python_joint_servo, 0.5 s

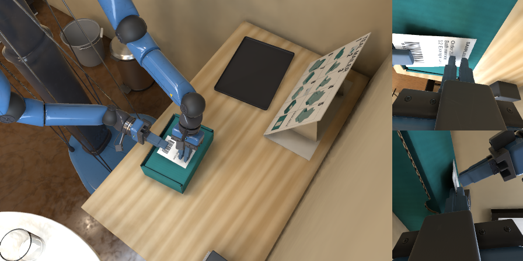R joints -41 -15 78 76 44 -152, 461 -88 900, 98 -5 -17, 17 -1 99, 0. L joints -26 29 57 -159 77 -70, 547 -96 905, -1 -38 -93, 100 -4 0, 10. Torso joints 809. Base. Camera 814 -454 1912, -24 41 -88, 90 44 -4
right.servo_j([-0.708, -0.255, 1.366, 1.329, 0.771, -2.654])
right.gripper.move(0.000)
left.servo_j([-0.452, 0.506, 0.986, -2.779, 1.344, -1.215])
left.gripper.move(0.010)
torso.move(0.809)
base.move(0.000, 0.000, 0.000)

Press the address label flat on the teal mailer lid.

left.servo_j([-0.452, 0.511, 0.963, -2.777, 1.327, -1.222])
